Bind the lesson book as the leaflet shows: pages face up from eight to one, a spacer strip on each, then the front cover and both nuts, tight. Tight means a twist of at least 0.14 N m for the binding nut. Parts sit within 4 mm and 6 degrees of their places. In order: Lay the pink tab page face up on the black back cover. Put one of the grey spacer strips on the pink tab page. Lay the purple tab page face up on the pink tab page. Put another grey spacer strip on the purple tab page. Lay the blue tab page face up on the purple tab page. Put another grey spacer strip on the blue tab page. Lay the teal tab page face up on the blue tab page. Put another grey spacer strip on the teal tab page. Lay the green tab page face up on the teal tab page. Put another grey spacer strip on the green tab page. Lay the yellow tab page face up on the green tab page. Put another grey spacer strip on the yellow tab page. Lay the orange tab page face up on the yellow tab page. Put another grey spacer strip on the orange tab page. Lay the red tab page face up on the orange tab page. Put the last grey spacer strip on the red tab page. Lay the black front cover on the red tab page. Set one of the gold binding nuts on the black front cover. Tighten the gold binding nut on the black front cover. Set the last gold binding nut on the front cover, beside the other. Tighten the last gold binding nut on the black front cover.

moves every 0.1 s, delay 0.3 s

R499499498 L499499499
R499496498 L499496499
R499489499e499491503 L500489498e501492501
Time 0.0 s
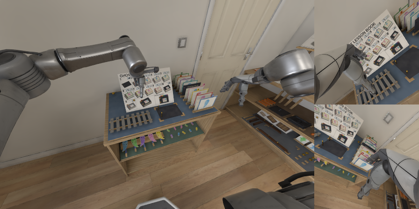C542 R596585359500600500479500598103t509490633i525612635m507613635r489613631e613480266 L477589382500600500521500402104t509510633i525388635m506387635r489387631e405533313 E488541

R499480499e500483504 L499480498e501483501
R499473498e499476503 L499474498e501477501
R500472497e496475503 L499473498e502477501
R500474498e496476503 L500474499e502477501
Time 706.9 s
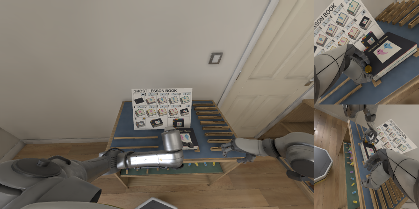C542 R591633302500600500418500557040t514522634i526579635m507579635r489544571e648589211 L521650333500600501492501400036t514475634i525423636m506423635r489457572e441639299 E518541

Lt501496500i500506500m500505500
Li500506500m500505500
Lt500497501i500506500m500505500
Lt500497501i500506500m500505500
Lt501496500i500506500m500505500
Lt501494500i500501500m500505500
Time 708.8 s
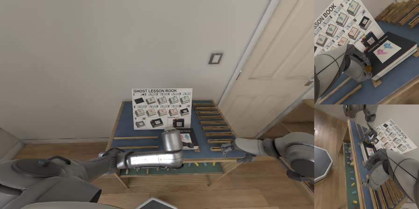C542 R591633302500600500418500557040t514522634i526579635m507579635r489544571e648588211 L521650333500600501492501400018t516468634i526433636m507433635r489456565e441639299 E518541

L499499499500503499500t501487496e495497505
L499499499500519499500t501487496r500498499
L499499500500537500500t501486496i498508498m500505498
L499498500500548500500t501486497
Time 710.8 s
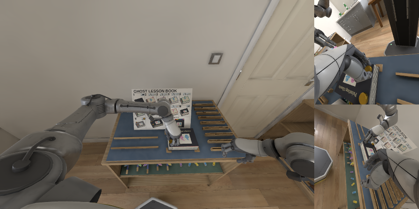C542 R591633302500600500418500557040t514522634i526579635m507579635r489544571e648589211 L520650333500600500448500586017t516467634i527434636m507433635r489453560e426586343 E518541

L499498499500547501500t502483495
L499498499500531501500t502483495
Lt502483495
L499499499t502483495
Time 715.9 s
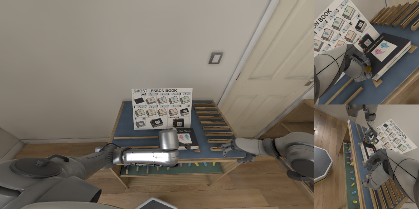C542 R591633302500600500418500557040t514522634i526579635m507579635r489544571e648588211 L521649332500600501480501402018t516467634i526434636m506433636r489456567e436636304 E518541

L499499500499549499500t501482495i498509497m500507497r500499497
L499499500499549499500t501481495m500508497
L499499500499549499500t501482495r500499498
L499498500499548499500t501482494
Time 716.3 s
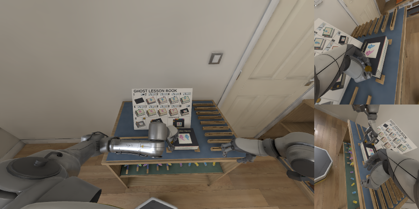C542 R591633302500600500418500557040t514522634i526579635m507579635r489544571e649589211 L521650332499600501424500435017t516467634i526434636m506433635r489455563e419625314 E518541

L499499500498548499500t501482494i498509497r500498499
L499499500498548499500t501482494
L499498500499548499500t501482495e520454531
L499499500499548500500t501482495
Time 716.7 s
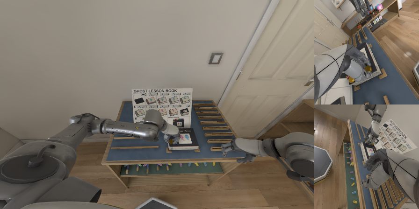C542 R591633302500600500418500557040t514522634i526579635m507579635r489544571e649589211 L521650333499600501401499490017t516467634i526434636m506434635r489454560e409605327 E518541

L499498500499548500500t501482495i498510497
L499498500499549500500t501482495
L500498500499549500500t501482495
L500499499499549501500t500483494
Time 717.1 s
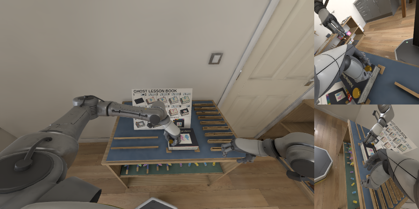C542 R591633302500600500418500557040t514522634i526579635m507579635r489544571e649589211 L520650333500600501416499554017t516467634i526434636m506434635r489453560e416586340 E518541

L500499499499549501500t500483494i498511496
L500499499500549501500t500483494
L500499499500549501500t500482495
L500498499501546501500t500482495
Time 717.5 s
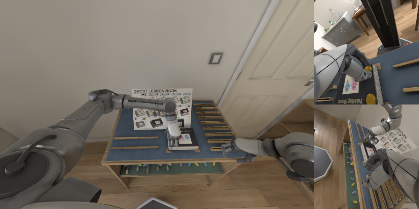C542 R591633302500600500418500557040t514522634i526579635m507579635r489544571e648589211 L521650333501600500469500595017t516467634i526434636m506434635r489453560e432582346 E518541

L500498499501530501500t500482495i498510497
L499499499500512501500t500482495
Lt500482494
Lt500482494
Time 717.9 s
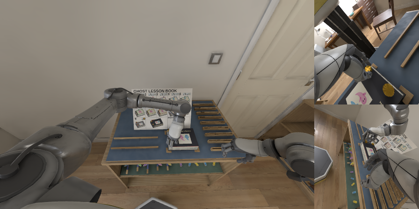C542 R591633302500600500418500557040t514522634i526579635m507579635r489544571e648588210 L521650333500600500540500591017t516467634i526434636m506434635r489453560e449580347 E518541

Lt500488497i499506498m501504498
Lt500496499i500502499m500502499
Lt500501500i500499500m499500500
Lm499500500
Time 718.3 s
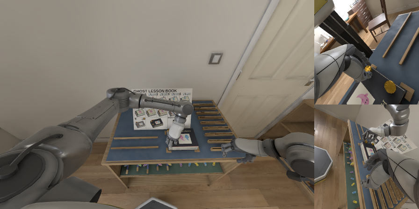C542 R591633302500600500418500557040t514522634i526579635m507579635r489544571e648588210 L521650333499600499545501590017t516467634i526434636m506434635r489453560e452580347 E518541

Lm500499500
Lt500501500i500499500
Lt500503500i500497500m500497500
Lt499506500i499492500m500493500r500502503
Li500492500m501492500r500503507
Lt500503500m501495500r500503507
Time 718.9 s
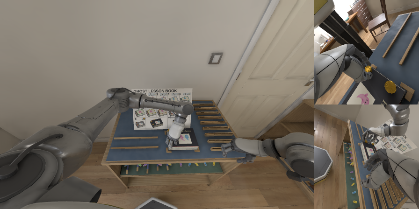C542 R591633302500600500418500557040t514522634i526579635m507579635r489544571e648589210 L521650333499600499545501590022t515470634i526432636m506432636r489453560e452580347 E518541

Li500499500r500501506
Lr500500504
L499499499500499500500r500500503
L499499499500493500500t500499500
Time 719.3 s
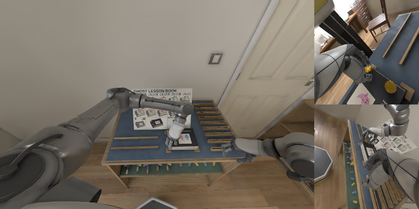C542 R591633302500600500418500557040t514522634i526579635m507579635r489544571e648589211 L521650333499600499545501590035t514475634i526424636m507424636r489456567e452580347 E518541

L499499499501483500500
L499500499501466500500r500500501e473502500
L498500499500452499500
L498499500500444499500
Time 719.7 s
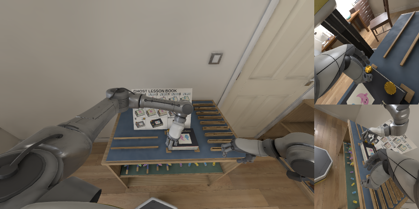C542 R591633302500600500418500557040t514522634i526579635m507579635r489544571e648589211 L521650333499600499538501592034t514475634i525424636m507424636r489456571e452580347 E518541

L498499500500442499500
L498499499500441499500e445506488
L498500499500442498500
L499500499500442498500
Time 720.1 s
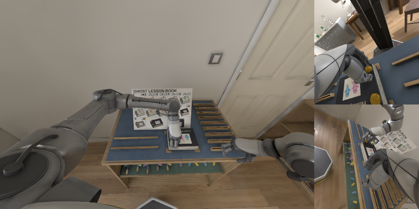C542 R591633302500600500418500557040t514522634i526579635m507579635r489544571e648588210 L521650333499600500483500598034t514474634i525424636m507424636r489456571e437582346 E518541

L499500498500442498500
L499499497500442498500e469546467
L499499497501442498500
L500500498502442498500
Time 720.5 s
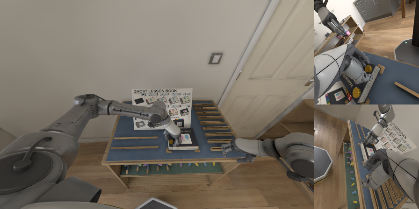C542 R591633302500600500418500557040t514522634i526579635m507579635r489544571e649589210 L521650333498600499411499545034t514474634i525424636m507424636r489456572e417585341 E518541

L501499499502442499500
L500499499502441500500
L500499499502441500500
L500499499502441500500
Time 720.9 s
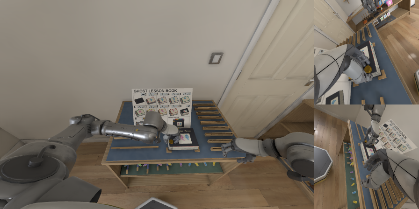C542 R591633302500600500418500557040t514522634i526579635m507579635r489544571e649588211 L521650332500600499406500466034t514474634i525424636m507424636r489456572e409606327 E518541

L500500498501446501500t500497500i500504500m500502500
L499500498501464501500t501494500i500507500m500505500
L499499498i500507500m500505500
Lt501495500i500507500m500506500
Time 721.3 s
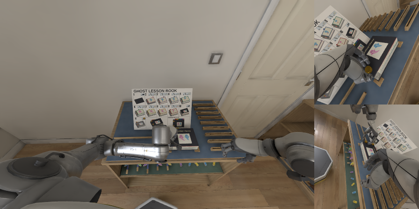C542 R591633302500600500418500557040t514522634i526579635m507579635r489544571e649588211 L521650333502600499461500408034t514474634i525424636m507424636r489456572e425628312 E518541

Lt501496500i500507500m500506500
Lt500500499i500502499m500506500
Lt500495498i499505498m500502498
Lt501488496i499508497m500504497r500500497
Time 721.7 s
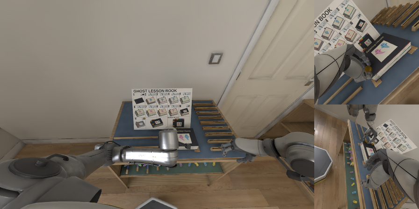C542 R591633302500600500418500557040t514522634i526579635m507579635r489544571e648589211 L521650332501600500481500402022t515469635i526431636m507430636r489456572e435634306 E518541

Lt502482495i498510497m500507496
Lt501485496m500507497r500500497
Lt501486496i498509497r500500497
Lt501485496i498510497r500500497
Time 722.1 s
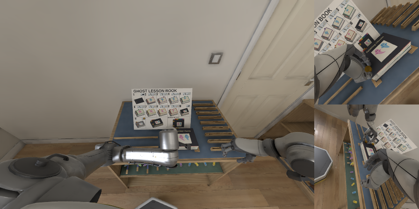C542 R591633302500600500418500557040t514522634i526579635m507579635r489544571e648588211 L521650332501600500481501402019t516467634i526433636m507431635r489456570e435634306 E518541

Lt501484495m499508497r500500497
Lt501483495r500499497
Lt501484495r500499497
L499499499500503500500t501484495r500499497
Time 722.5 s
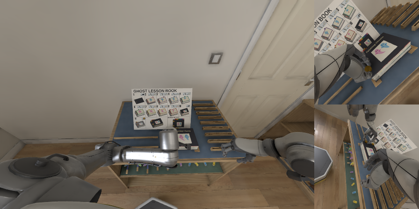C542 R591633302500600500418500557040t514522634i526579635m507579635r489544571e648588211 L521650332501600500481501402018t516467634i526434636m507431635r489456566e435634306 E518541

L499499500500519500500t501484496r500499497e479487513
L499499500500536500500t501484496
L498499500500546500500t501484495i499509497r500499499
L498499500500548499500t501483495e453460528
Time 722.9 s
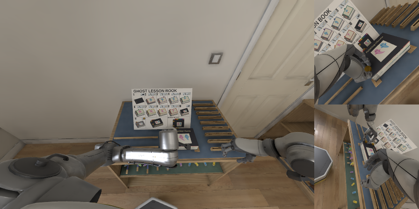C542 R591633302500600500418500557040t514522634i526579635m507579635r489544571e648588211 L521650332501600500478500403018t516466634i526434636m506431635r489455562e435634307 E518541

L498499500500549499500t501483495
L498499500499549499500t501483495
L499499501499549499500t501483495
L499498501499548499500t501483495
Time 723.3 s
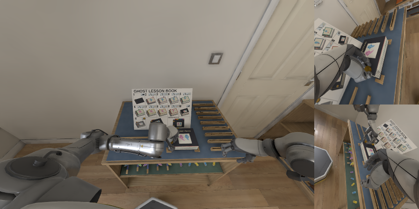C542 R591633302500600500418500557040t514522634i526579635m507579635r489544571e649589211 L521650332500600501430500429017t516467634i526435635m506432635r489454560e419623316 E518541

L499498501499549499500t501483495i498507498
L499498501498549499500t501483495e512443535
L500499501498548499500t501483495
L500499501499548500500t501483495
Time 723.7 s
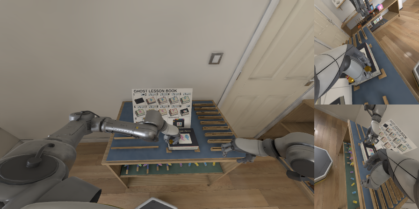C542 R591633302500600500418500557040t514522634i526579635m507579635r489544571e649589211 L521650332499600501400499498017t516467634i526436635m506432635r489454560e409602329 E518541

L500498501499548500500t501483495
L501498500499549500500t500483494
L501499500499549500500t500483494
L501499499499549500500t500483495
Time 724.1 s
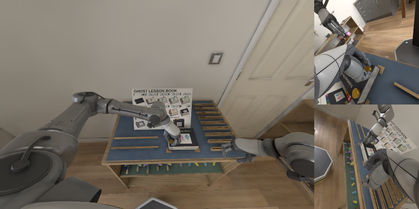C542 R591633302500600500418500557040t514522634i526579635m507579635r489544571e649589211 L520650333500600501421499561017t516467634i526435636m506432635r489454560e416582342 E518541

L502498499499549500500t500484495i499508497
L502498499500549501500t500484495
L502499498500549501500t500483495
L501498498500546501500t500483495
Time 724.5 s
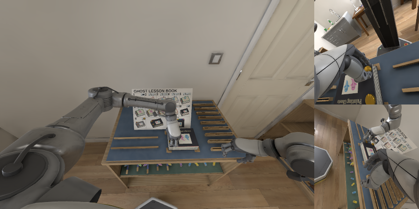C542 R591633302500600500418500557040t514522634i526579635m507579635r489544571e649588211 L520650333500600500477501597017t516467634i526435636m506432635r489454560e433579347 E518541

L501498498500530501500t500483495
Lt500483495
Lt500483495
Lt500483495
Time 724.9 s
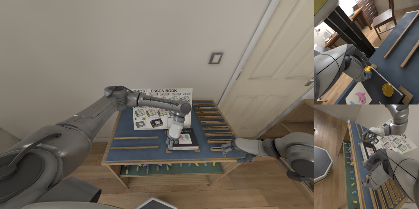C542 R591633302500600500418500557040t514522634i526579635m507579635r489544571e648588210 L521650333500600499540501591017t516467634i526435635m506432635r489454560e450578348 E518541

L499499499t500483495
Lt500483495
Lt500483495
Lt500483495
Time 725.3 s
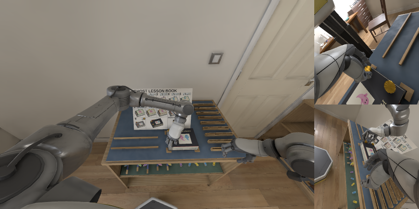C542 R591633302500600500418500557040t514522634i526579635m507579635r489544571e648588210 L521650333499600499545501590017t516467634i526435635m506432635r489454560e453578348 E518541

Lt500485496i498507498m500506498
Lt500494498i499503499m500502499
Lt500501500i500499500m500499500
hold
Li500499500m500499500
Lt500500499i500499500m500499500
Lt500502500i500498500m500498500
Lt499506500i500493500m500494500r500501502
Lt499506500i500491500r500501506
Lt499503500i499494500r500501506
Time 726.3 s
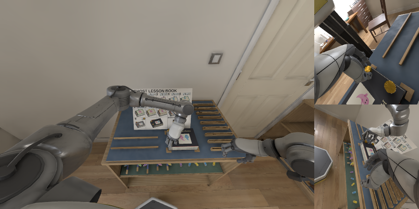C542 R591633302500600500418500557040t514522634i526579635m507579635r489544571e648588210 L521650333499600499545501590021t515469634i526433636m506430635r489454560e453578348 E518541

Lm501499500r500501506
Lr500501505
hold
L499499499500494500500m500499500
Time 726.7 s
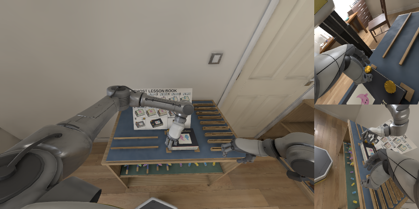C542 R591633302500600500418500557040t514522634i526579635m507579635r489544571e648588211 L521650333499600499545501590034t514475634i526424636m506425635r489455566e453578348 E518541

L500499499500485499500r500500501
L499500499501469499500
L498500499500454500500
L498500499500445500500e451505496
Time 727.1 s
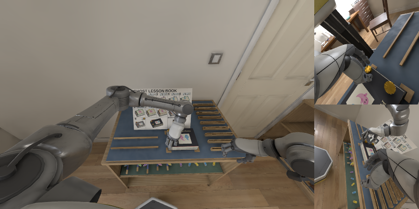C542 R591633302500600500418500557040t514522634i526579635m507579635r489544571e648588211 L521650333499600499539501592034t514475634i525424636m507424635r489456571e452578348 E518541

L498499499500443499500
L498499499500442498500
L498499499500441498500
L498500499500442499500
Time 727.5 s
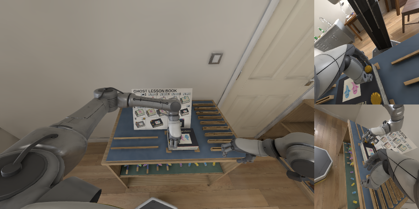C542 R591633302500600500418500557040t514522634i526579635m507579635r489544571e648589210 L521650333498600500476499597035t514475634i525424636m507424635r489456571e438580347 E518541

L499500498500442498500
L500499498500443498500
L500499497501442498500e478560462
L500499498501442498500
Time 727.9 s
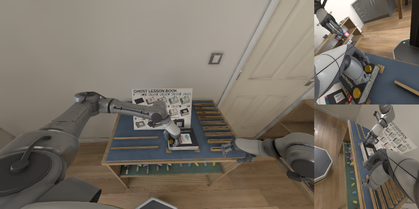C542 R591633302500600500418500557040t514522634i526579635m507579635r489544571e649588210 L520650333498600500418498557035t514475634i525424636m507424635r489456571e418582342 E518541

L500500498502441498500
L500499499502442499500
L500500499502441500500
L500499499501441501500
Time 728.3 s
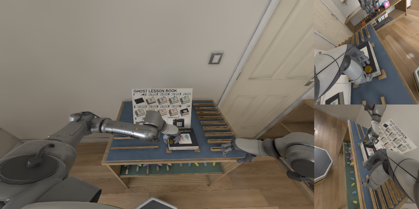C542 R591633302500600500418500557040t514522634i526579635m507579635r489544571e649588211 L521650332500600498405500470035t514475634i525424636m507424635r489456571e409603329 E518541

L500500498501443501500i500501500m500501500e561541471
L500499498502460501500t501496500i500505500m500504500
L499499498502482502500i500505500m500505500
Lt501496500i500506500m500505500
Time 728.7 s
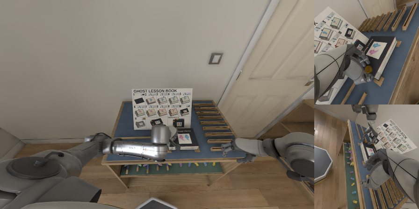C542 R591633302500600500418500557040t514522634i526579635m507579635r489544571e649589211 L521650333502600499457499410035t514475634i525424636m507424635r489456571e423626314 E518541

Lt501497500i500506500m500505500
Lt500497500i500506500m500505500
L500500499500500500500t501497500i500506500m500505500
Lt500501500i500501499m500505500
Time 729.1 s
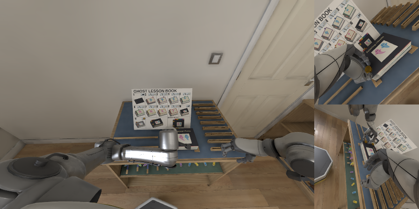C542 R591633302500600500418500557040t514522634i526579635m507579635r489544571e648589211 L521650332501600500481501402024t515470634i526431636m507429635r489456571e434633309 E518541

Lt500496499i499504498m500501499
Lt501489497i499506498m500504498r500500497
Lt502482495i499509497m499507496
Lt501488497i499507498m500505498r500500497
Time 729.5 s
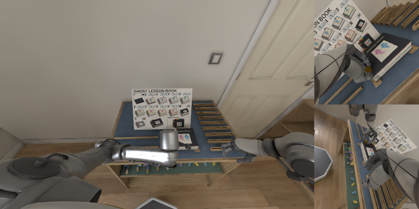C542 R591633302500600500418500557040t514522634i526579635m507579635r489544571e648589211 L521650333500600500481501402020t515470634i526434636m507433636r489456571e434633309 E518541

L499499499t501490497r500500497
Lt500490497r500500497
Lt501488497i498507498m500506498r500500497
L499499499500501500500t500489497m499505498r500499497
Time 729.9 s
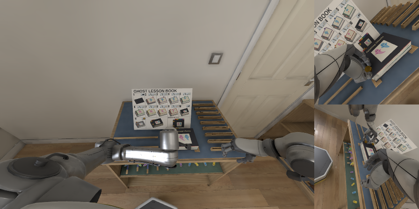C542 R591633302500600500418500557040t514522634i526579635m507579635r489544571e648589211 L521650332500600500481501402018t516468634i526434635m507434635r489456568e434633309 E518541

L499499499500515500500t500489497r500499497
L499499499500534500500t500490497i499507498m500505498r500499497e463478519
L498499499500545500500t501488497
L498499500499548499500t501486496i499508497m500506497r500499498
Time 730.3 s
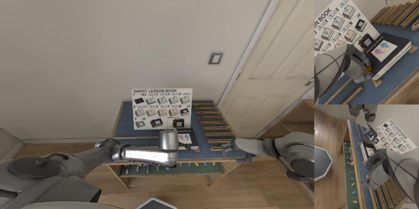C542 R591633302500600500418500557040t514522634i526579635m507579635r489544571e648589211 L521650332500600500481500402018t516468634i525434636m507433635r489456564e434633309 E518541

L498499500499549499500t501484496i499509497m500507497e457456527
L498499499499549499500t501484495
L498499499499549499500t501484496
L499499500499548499500t501485496
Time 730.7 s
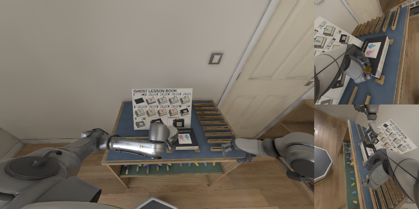C542 R591633302500600500418500557040t514522634i526579635m507579635r489544571e649589211 L521650332499600500426500432018t516468634i526435635m507434634r489454561e419622317 E518541

L498499500499548499500t501484496
L498499500498548499500t501484496
L499499500498548499500t501484496
L499499500499548500500t501485495
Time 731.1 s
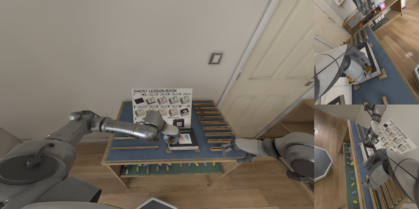C542 R591633302500600500418500557040t514522634i526579635m507579635r489544571e649589211 L521650332499600501400499494017t516468634i526435635m507434634r489454560e409601329 E518541

L499499500499548500500t501485495e538476520
L499498500499549500500t501485495
L500498499499549500500t500485495
L500499499499549501500t500485496
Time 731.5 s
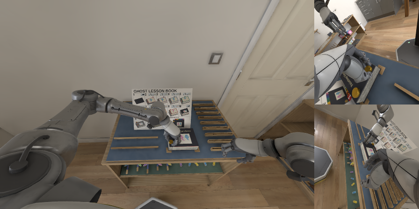C542 R591633302500600500418500557040t514522634i526579635m507579635r489544571e649589211 L521650333500600501419499558017t516467634i527434635m507434635r489454560e416580342 E518541

L500499499499549501500t500485495
L500498500500549501500t501485495
L500498499500549501500t501485495e549494504
L500499499501548501500t500485496
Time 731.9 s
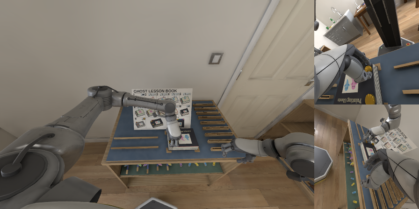C542 R591633302500600500418500557040t514522634i526579635m507579635r489544571e648589210 L521650333500600500474500597017t516467634i527434635m507434635r489454560e432577347 E518541

L500498499501534501500t501485496
L500498499500515501500t501485496
Lt501485496
Lt501485496
